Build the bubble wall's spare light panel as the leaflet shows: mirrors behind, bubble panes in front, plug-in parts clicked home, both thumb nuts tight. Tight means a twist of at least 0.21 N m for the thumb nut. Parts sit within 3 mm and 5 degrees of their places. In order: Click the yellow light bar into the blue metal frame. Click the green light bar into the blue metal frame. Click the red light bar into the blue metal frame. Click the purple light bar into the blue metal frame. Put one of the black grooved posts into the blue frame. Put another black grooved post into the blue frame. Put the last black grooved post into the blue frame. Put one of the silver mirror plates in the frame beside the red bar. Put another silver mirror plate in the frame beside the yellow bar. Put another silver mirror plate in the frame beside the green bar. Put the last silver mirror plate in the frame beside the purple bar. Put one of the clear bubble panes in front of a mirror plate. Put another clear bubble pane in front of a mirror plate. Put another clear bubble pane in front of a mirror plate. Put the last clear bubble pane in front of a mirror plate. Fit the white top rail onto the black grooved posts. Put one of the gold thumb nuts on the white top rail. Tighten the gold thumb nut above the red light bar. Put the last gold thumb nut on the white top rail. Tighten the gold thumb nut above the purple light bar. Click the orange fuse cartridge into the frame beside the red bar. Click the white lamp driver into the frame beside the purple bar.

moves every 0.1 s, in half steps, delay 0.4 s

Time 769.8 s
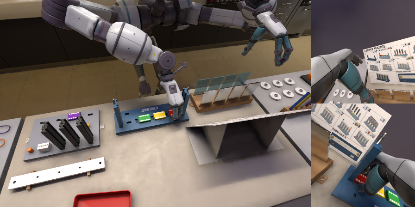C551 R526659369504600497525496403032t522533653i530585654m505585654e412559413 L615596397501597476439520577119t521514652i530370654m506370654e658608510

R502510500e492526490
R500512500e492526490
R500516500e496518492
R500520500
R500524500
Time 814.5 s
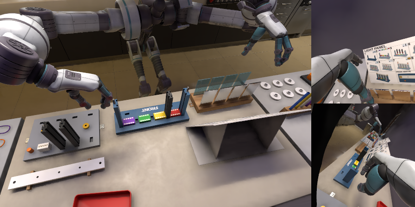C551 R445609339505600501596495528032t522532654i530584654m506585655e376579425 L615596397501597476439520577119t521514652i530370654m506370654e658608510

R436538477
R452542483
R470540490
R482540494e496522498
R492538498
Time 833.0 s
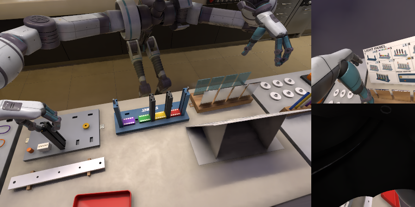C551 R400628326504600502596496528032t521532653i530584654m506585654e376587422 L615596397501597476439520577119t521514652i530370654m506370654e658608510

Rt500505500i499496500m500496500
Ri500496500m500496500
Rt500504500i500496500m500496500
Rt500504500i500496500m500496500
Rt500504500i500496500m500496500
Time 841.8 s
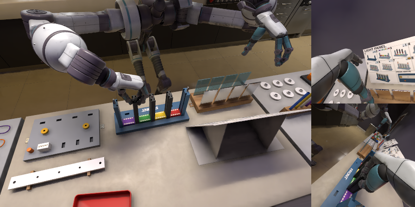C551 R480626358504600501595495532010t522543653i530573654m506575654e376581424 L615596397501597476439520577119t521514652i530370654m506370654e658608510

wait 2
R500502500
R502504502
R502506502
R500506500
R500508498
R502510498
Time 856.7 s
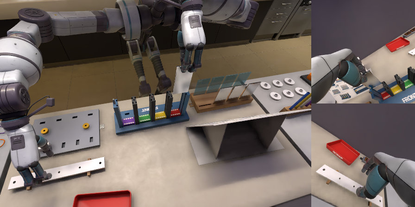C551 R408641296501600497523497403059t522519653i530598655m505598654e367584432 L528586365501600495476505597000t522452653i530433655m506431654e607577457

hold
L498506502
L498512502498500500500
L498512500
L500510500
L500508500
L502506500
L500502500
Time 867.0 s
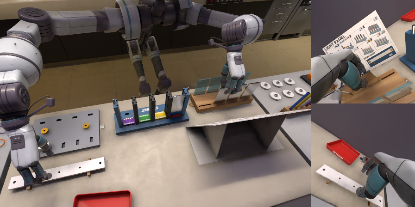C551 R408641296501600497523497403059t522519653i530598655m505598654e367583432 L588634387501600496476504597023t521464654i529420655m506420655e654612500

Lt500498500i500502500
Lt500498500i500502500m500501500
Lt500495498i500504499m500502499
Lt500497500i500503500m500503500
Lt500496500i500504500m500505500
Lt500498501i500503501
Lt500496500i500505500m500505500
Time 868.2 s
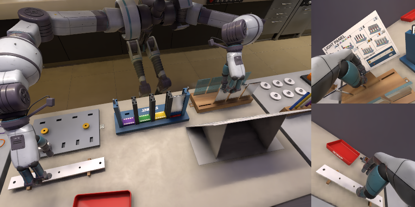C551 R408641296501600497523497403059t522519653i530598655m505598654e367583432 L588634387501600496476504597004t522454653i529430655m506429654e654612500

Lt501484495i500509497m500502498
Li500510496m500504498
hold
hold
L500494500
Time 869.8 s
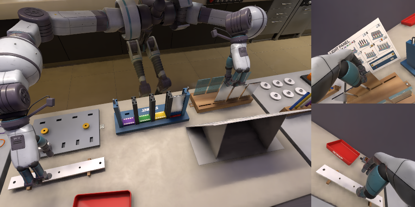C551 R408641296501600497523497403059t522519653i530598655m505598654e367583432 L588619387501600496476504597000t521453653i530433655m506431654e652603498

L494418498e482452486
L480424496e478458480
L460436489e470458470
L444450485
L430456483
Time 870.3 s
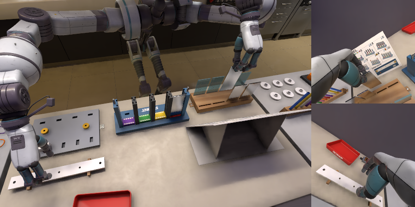C551 R408641296501600497523497403059t522519653i530598655m505598654e367584432 L589596386501600496476504597000t521453653i530433655m506431654e648591494

L422470483
L418482479e453472455
L418492477e453476457
L418498473e451482455
L418496471e449484455
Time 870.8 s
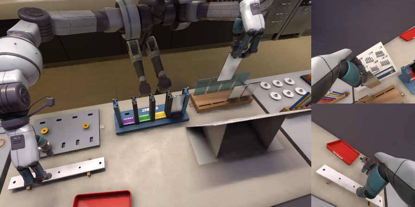C551 R408641296501600497523497403059t522519653i530598655m505598654e367583432 L577582383501600496476504597000t521453653i530433655m506431654e640583485

L420502471e447486455
L420504469e445488457
L418500467e439486457
L418500469e439488459
L416498473e438486463
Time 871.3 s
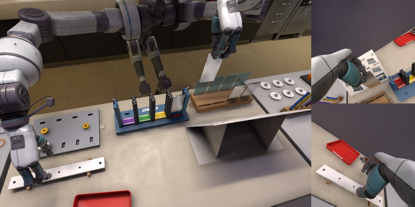C551 R408640296501600497523497403059t522519653i530598655m505598654e367584432 L555579376501600496476504597000t521453653i530433655m506431654e626576473

L418498479t502486495e438486467
L422500479e440490469
L426502477e440490471
L432508479e446494475
L444516483e456502479
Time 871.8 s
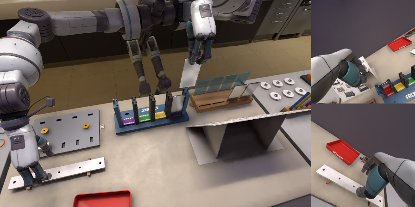C551 R408641296501600497523497403059t522519653i530598655m505598654e367584432 L530579367501600496476504597000t521453653i530433655m506431654e606572459

L458516487
L474520492
L486520496
L494518498
L498512498
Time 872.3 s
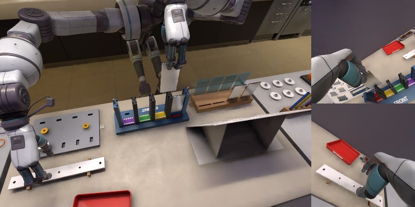C551 R408641296501600497523497403059t522519653i530598655m505598654e367584432 L513581362501600496476504597000t522453653i530433655m506431654e594570453

L500508500
L500504500
hold
hold
hold
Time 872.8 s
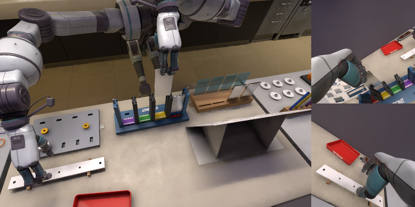C551 R408641296501600497523497403059t522519653i530598655m505598654e367584432 L509586361501600496476504597000t522453653i530433655m506431654e591573451

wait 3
L500504500
L500508500
L500508500500500498500
L500506500
L500504502
hold
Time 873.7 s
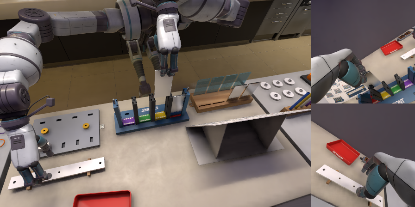C551 R408641296501600497523497403059t522519653i530598655m505598654e367584432 L509587361501600496476504597000t522453653i530433655m506431654e592574451

L500500500
hold
hold
hold
L498500500
L498502498
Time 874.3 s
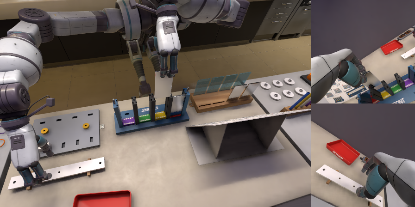C551 R408641296501600497523497403059t522519653i530598655m505598654e367584432 L509588361502600496476505597000t522453653i530433655m506431654e592574451

L498504498
L498504498
L500504498
L500504500
L500506502
L500506502
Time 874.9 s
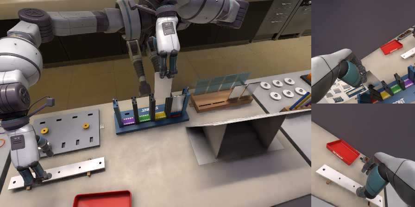C551 R408641296501600497523497403059t522519653i530598655m505598654e367584432 L509589361502600496476505597000t522453653i530433655m506431654e591575451

L500506500
L500506500
L500506500
hold
hold
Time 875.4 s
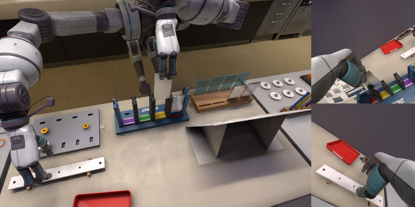C551 R408641296501600497523497403059t522519653i530598655m505598654e367584432 L509591361502600496476505597000t522453653i530433655m506432654e592575451

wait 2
L500504500
L498512500
L498524500e506508500
L498534500e510512500
L498536500e510520498
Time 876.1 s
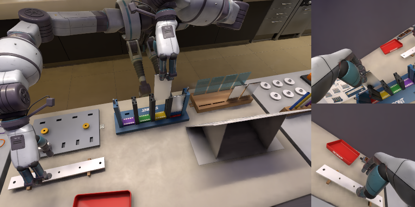C551 R408641296501600497523497403059t522519653i530598655m505598654e367584432 L509592361502600496476505597000t522453653i530433655m506432654e592576450

L500538502e510520498
L500540502
L500536500
L500536498
L500536498
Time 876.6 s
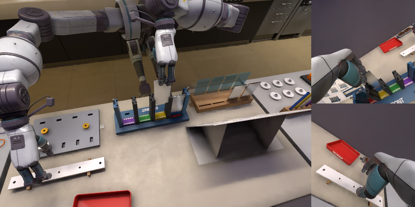C551 R408641296501600497523497403059t522519653i530598655m505598654e367583432 L508601361502600496476505597000t522453653i530433655m506432654e594580450

L500536500
L502538500
L502538498e508516500
Re498506500 L500536500e508514498
L500536500e508518500
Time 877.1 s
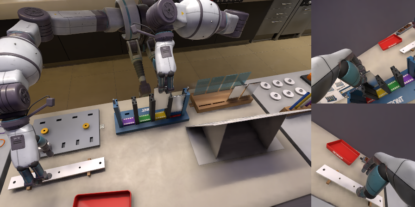C551 R408641296501600497523497403059t522519653i530598655m505598654e367583432 L509610361502600496476505597000t522453653i530433655m506432654e596586449

L500538498e508520500
L500528500
L500522502
L500520500
L500514500
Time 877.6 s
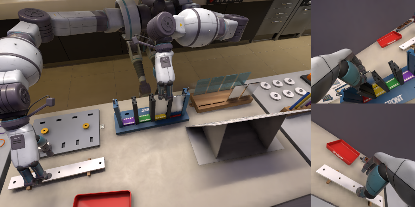C551 R408641296501600497523497403059t522519653i530598655m505598654e367584432 L509620361502600496476505597000t522453653i530433655m506432654e598590449

L500508500
L500506500
L500506500
hold
L498504500
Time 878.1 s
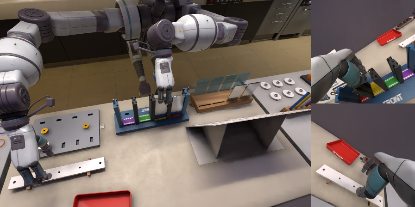C551 R408641296501600497523497403059t522519653i530598655m505598654e367584432 L509625361502600496476505597000t522453653i530433655m506432654e598593449

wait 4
L500500498
Lt502489497i499508498
L500500498t501496499i500503499m500501499
Lt500501500i500500499m500499500
L500500500i500499500
Li500499500m500499500
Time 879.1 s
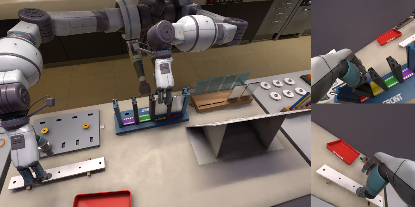C551 R408641296501600497523497403059t522519653i530598655m505598654e367584432 L509626361502600496476505597000t522453653i530433655m506432654e598594449

Lt500500499i500499500m500499500
Lt500503500i500497500m500497500
Lt500507499i500492499m500494500
Lt500506500i500493500m500494500
Lt500503500
hold
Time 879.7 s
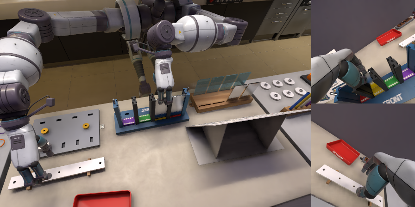C551 R408641296501600497523497403059t522519653i530598655m505598654e367584432 L509625361502600496476505597004t521455653i530431655m506430654e598594449

hold
hold
L500488500t500503501i500497500m500497501
L500474502
L500456500t500502500
L504444500m500499500e496468504
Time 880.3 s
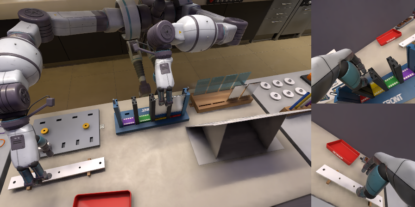C551 R408641296501600497523497403059t522519653i530598655m505598654e367584432 L509625361502600496476505597017t521461653i530423655m506424654e598594449

L512438502e506464510
L526442506500500502500e516472514
L546456511e534484520
L566480515e550496527
L580494519e564502535
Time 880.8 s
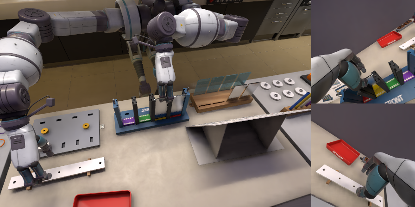C551 R408641296501600497523497403059t522519653i530598655m505598654e367584432 L509617361502600496476505597022t521464653i530421655m506421655e598589449

L586502523
L588500523
L588500523
L586500521e563508547
L584506521
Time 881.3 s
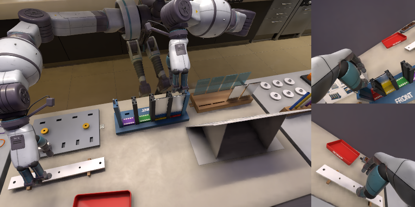C551 R408641296501600497523497403059t522519653i530598655m505598654e367584432 L523608364501600495476505597023t521464653i530421655m506421655e608586456

L584512523
L584522525
L584522527e559520557
L586520531e557516561
L584518533e555522561
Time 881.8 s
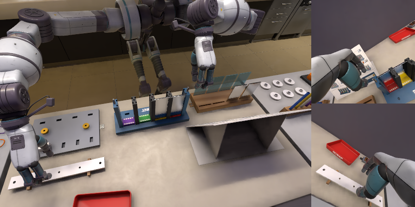C551 R408641296501600497523497403059t522519653i530598655m505598654e367584432 L546608370501600495476505597023t521464653i530421655m506421655e626590468

L584520531e551524561
L584522525e547524561
L580518525e541516561
L578524527
L578520527
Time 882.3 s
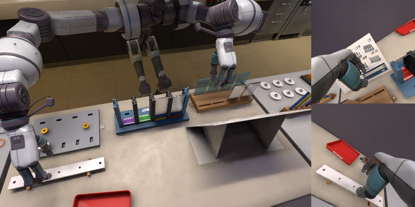C551 R408641296501600497523497403059t522519653i530598655m505598654e367585432 L572615380501600495476505597023t521464653i530421655m506421655e645598487

L580524529
L578522529e533516564
L568524525e527512556
L552528521
L528536508
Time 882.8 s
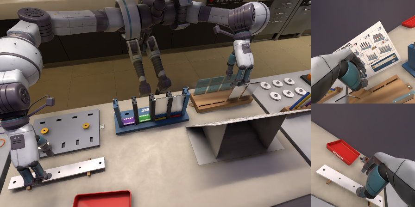C551 R408641296501600497523497403059t522519653i530598655m505598654e367584432 L591619386501600495476505597023t521464653i530421655m506421655e653602500

L512540500
L502538496
L500526498
L500516500
L500508500
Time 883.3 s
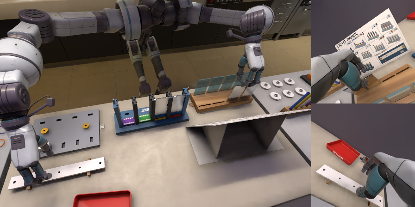C551 R408640296501600497523497403059t522519653i530598655m505598654e367585432 L607627392501600495476505597023t521464653i530421655m506421655e660607514

L500504500
hold
L500502500
hold
hold
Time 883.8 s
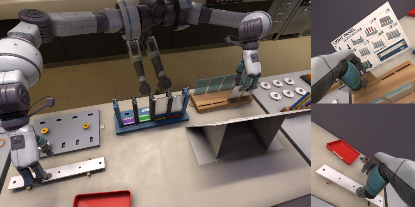C551 R408641296501600497523497403059t522519653i530598655m505598654e367585432 L608633392501600496476504597023t521464653i530421655m506421655e660611514

hold
Lt500497500i500504500m500504500
Lt500498500i500502500m500501500
Lt501493499i500505499m500503499
L500500502t500499500i500501500m500501500
Lt500497500i500504500m500505500
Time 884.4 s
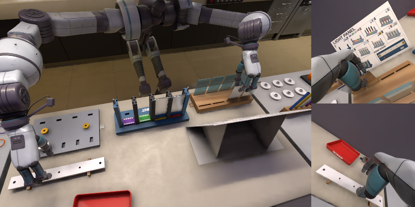C551 R408641296501600497523497403059t522519653i530598655m505598654e367585432 L607634392501600496476504597021t521463653i530421655m506421655e660611514

Lt499498500i500504500
Lt500497500i500505500m500505500
Lt500497500i500505500m500505500
Lt500497500i500505500m500505500
Lt500497501i500505500m500505500
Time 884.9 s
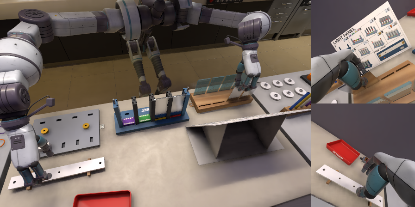C551 R408641296501600497523497403059t522519653i530598655m505598654e367585432 L607634392501600496476504597011t522458653i530427655m506427655e660611515

Lt500499501i500504500m500505500
Lt500496499i500503499m500501499
Lt501490496i499505497m500502498
Lt501486494i499507496m500503497
Lt501487495
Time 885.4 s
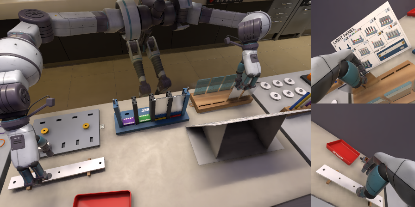C551 R408641296501600497523497403059t522519653i530598655m505598654e367585432 L607634392501600496476504597002t521456654i530433655m506433655e660611515

L500498500t501487496i500509497m501505498
hold
hold
hold
L500496500
L500488500
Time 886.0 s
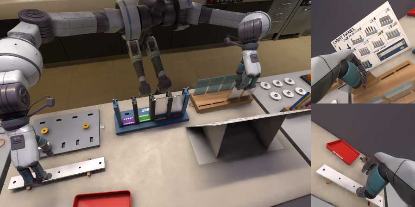C551 R408641296501600497523497403059t522519653i530598655m505598654e367585432 L607634392501600496476504597000t521454653i530434654m506433654e660611514

L500480500
L500474500e498482498
L500464500
L500452500
L498444502
L498430500
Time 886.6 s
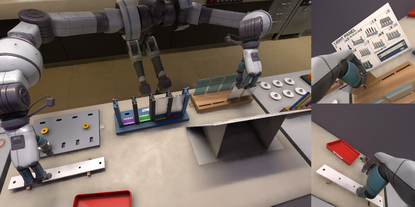C551 R408641296501600497523497403059t522519653i530598655m505598654e367585432 L607632392501600496476504597000t521454653i530434654m506433654e660610514

L500418500e492460488
L502412500e490454486
L502408500e488454484
L498412500e486458482
L490416500e484456482
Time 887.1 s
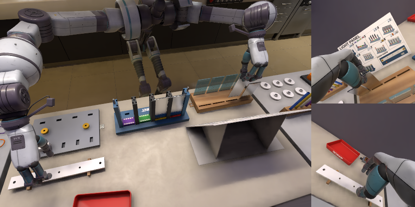C551 R408641296501600497523497403059t522519653i530598655m505598654e367584432 L607616392501600496476504597000t521454653i530434654m506433654e658601511

L482426498
L464438492
L444444485
L430458483
L424472481e467468458
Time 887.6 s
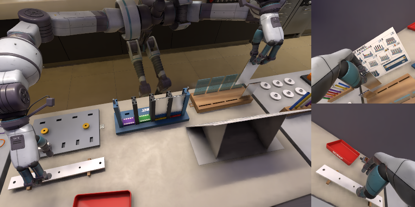C551 R408640296501600497523497403059t522519653i530598655m505598654e367584432 L607594392501600496476504597000t521454653i530434654m506433654e655591508

L420486479t502486496
L418496477
L416502473
L414504471e457484449
L414504471e455480451
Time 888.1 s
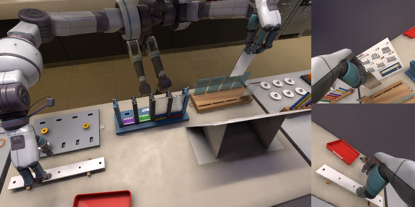C551 R408641296501600497523497403059t522519653i530598655m505598654e367585432 L590580388501600496476504597000t521454653i530434654m506433654e645581494

L416502475e455482453
L414500477e451484453
L420500479e451486455
L450500485e468492474
hold
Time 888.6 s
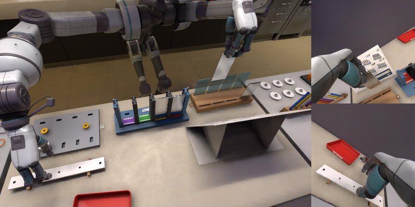C551 R408641296501600497523497403059t522519653i530598655m505598654e367584432 L569581381501600496476504597000t522454653i530434654m506433654e636577482

L502500502
hold
hold
hold
L498502498
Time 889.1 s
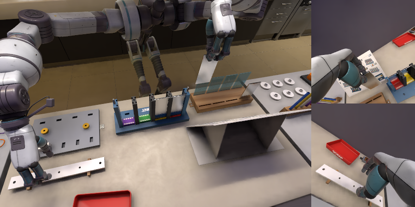C551 R407641296501600497523497403059t522519653i530598655m505598654e367585432 L553581376501600496476504597000t522454653i530434654m506433654e626574473

hold
hold
hold
L466498488
L430498475
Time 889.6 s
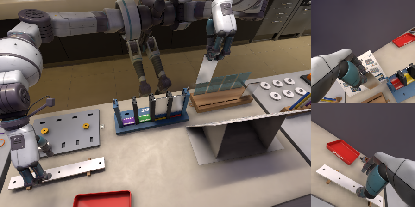C551 R408641296501600497523497403059t522519653i530598655m505598654e367585432 L553581376501600496476504597000t522454653i530434654m506433654e626574474

L414500469e439480457
L416502471
L416500473
L416502475
L416498475e432484465
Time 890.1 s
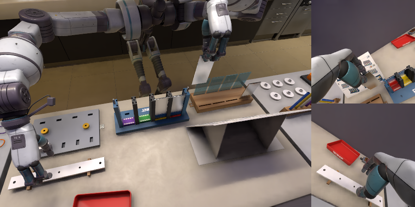C551 R408640296501600497523497403059t522519653i530598655m505598654e367585432 L546581374501600496476504597000t522454653i530434654m506433654e621573469

L416494475e430480469
L414494473e426484471
L414502473e424490471
L418504473e426492473
L424500475e432488479
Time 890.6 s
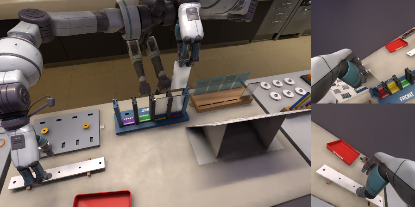C551 R408641296501600497523497403059t522519653i530598655m505598654e367584432 L523581366501600496476504597000t522454653i530434654m506433654e603569458

L436506479e442474493
L446510483e454460505
L460516487e470462510
L472518494e482468510
L486522498e494480510
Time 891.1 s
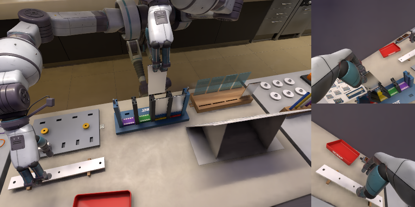C551 R408641296501600497523497403059t522519653i530598655m505598654e367584432 L501581358501600496476504597000t522454653i530434654m506433654e582566451

L494516500e500488508
L498508502e504492504
L498504502e504498502
hold
hold
